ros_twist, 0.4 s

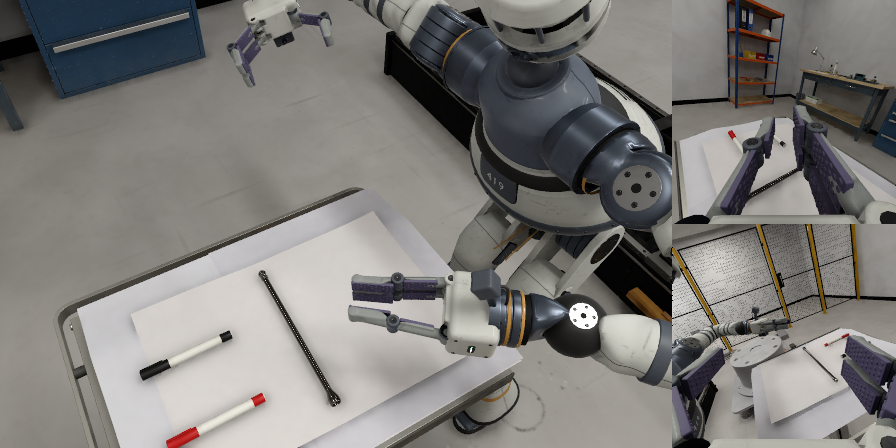R 361 -204 1047, 28 96 -7, 91 -29 -31, 120. L 454 169 958, 77 -64 -4, -62 -77 15, 20. Camera 673 486 1512, -33 -59 -74, -87 50 -1

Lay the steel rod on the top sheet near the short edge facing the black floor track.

right_twist: {linear: {x: 0.000, y: 0.000, z: 0.000}, angular: {x: 0.00, y: 0.00, z: 0.00}}
right_gripper: {position: 0.120}
left_twist: {linear: {x: 0.025, y: -0.050, z: -0.033}, angular: {x: 0.51, y: 0.18, z: -0.25}}
left_gripper: {position: 0.020}
